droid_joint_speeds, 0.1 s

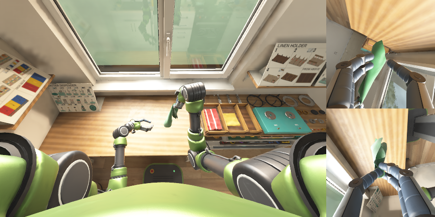R joints -16 11 135 -5 -104 -155, 478 -84 1215, 4 23 -97, -99 12 -1, 0, tips 0 -2 145, 12 4 146, -12 4 146. L joints 9 -20 112 43 -48 -153, 439 99 1005, 22 -84 -50, 89 38 -24, 29, tips 0 23 145, 12 -23 146, -12 -23 146. Torso joints 787. Base. Head 0 58. Camera 101 0 1779, 53 0 -85, 0 -100 0

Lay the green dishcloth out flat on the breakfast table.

[-0.06, -0.07, -0.02, -0.30, 0.06, 0.42, 1.00, 0.000, 0.000, 0.000, 0.000, 0.000, 0.000, 0.000, 0.000, 0.000, -0.17, 0.02, -0.04, -0.04, 0.20, 0.07, 0.77, 0.000, 0.000, 0.000, 0.000, 0.000, 0.000, 0.000, 0.000, 0.000, 0.000, 0.000, 0.000, 0.00, 0.00, 0.00]
